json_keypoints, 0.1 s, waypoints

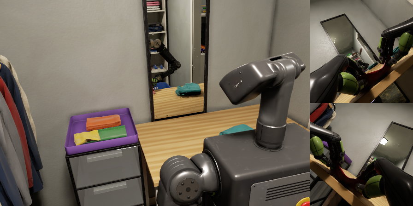R 448 -35 832, 72 44 -53, 45 28 85, 2, tips 15 38 124, 20 56 125, 4 56 125, -13 50 122, -28 52 110. L 446 61 831, 75 -40 -53, -47 25 -85, 0, tips 17 -41 123, 23 -56 125, 4 -54 125, -13 -52 122, -27 -52 110. Base. Camera -412 358 1580, 90 -17 -40, -21 -98 -6
{"right": {"points": [361.0, -87.8, 896.2, 442.8, -38.1, 823.0, 452.9, -31.9, 841.8], "thumb": [15.5, 38.3, 124.3], "index": [20.4, 55.5, 125.5], "middle": [3.8, 55.7, 125.3], "ring": [-12.5, 50.4, 122.0], "little": [-27.8, 51.9, 109.5]}, "left": {"points": [356.0, 108.7, 894.7, 440.9, 63.1, 822.5, 450.2, 58.0, 839.5], "thumb": [16.9, -41.3, 123.3], "index": [23.2, -55.9, 125.4], "middle": [3.8, -54.4, 124.9], "ring": [-12.6, -52.0, 122.2], "little": [-27.3, -52.4, 109.6]}, "base": [0.0, 0.0, 0.000]}

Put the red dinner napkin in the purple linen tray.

{"right": {"points": [363.6, -88.1, 901.0, 446.0, -38.1, 828.8, 455.0, -32.6, 845.8], "thumb": [15.7, 45.6, 122.2], "index": [20.8, 49.9, 123.8], "middle": [3.9, 54.0, 124.6], "ring": [-12.4, 50.1, 122.0], "little": [-27.8, 52.0, 109.5]}, "left": {"points": [359.5, 108.4, 902.1, 443.3, 63.4, 828.2, 453.2, 58.1, 845.5], "thumb": [19.3, -72.2, 107.3], "index": [19.7, -37.0, 117.3], "middle": [4.5, -46.9, 121.6], "ring": [-12.8, -50.9, 121.8], "little": [-27.3, -51.7, 109.7]}, "base": [-0.2, 0.0, 0.000]}
